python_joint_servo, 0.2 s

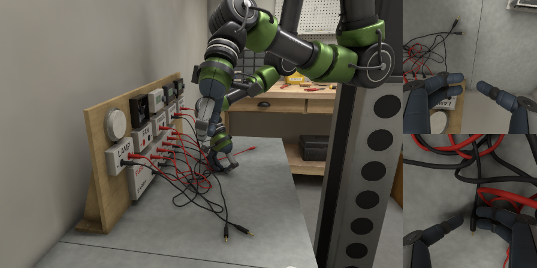R joints -31 1 68 37 -91 63, 316 1 803, -6 -2 -100, 79 -61 -3, 20, tips 0 -19 129, 12 18 131, -12 18 131. L joints 28 -24 137 -30 -83 -117, 316 389 1075, 22 0 -97, 0 100 0, 20, tips 0 19 129, 12 -18 130, -12 -18 130. Torso joints 809. Base. Camera 225 874 1252, 18 -93 -33, -98 -18 -2
right.servo_j([-0.543, 0.026, 1.194, 0.652, -1.581, 1.100])
right.gripper.move(0.020)
right.move_thumb(0.000, -0.019, 0.129)
right.move_index(0.012, 0.018, 0.131)
right.move_middle(-0.012, 0.018, 0.131)
left.servo_j([0.485, -0.426, 2.398, -0.515, -1.450, -2.046])
left.gripper.move(0.020)
left.move_thumb(0.000, 0.019, 0.129)
left.move_index(0.012, -0.018, 0.130)
left.move_middle(-0.012, -0.018, 0.130)
torso.move(0.809)
base.move(0.000, 0.000, 0.000)

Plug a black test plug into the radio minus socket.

right.servo_j([-0.543, 0.025, 1.193, 0.655, -1.577, 1.100])
right.move_middle(-0.012, 0.019, 0.131)
left.move_index(0.012, -0.019, 0.130)
left.move_middle(-0.012, -0.019, 0.130)
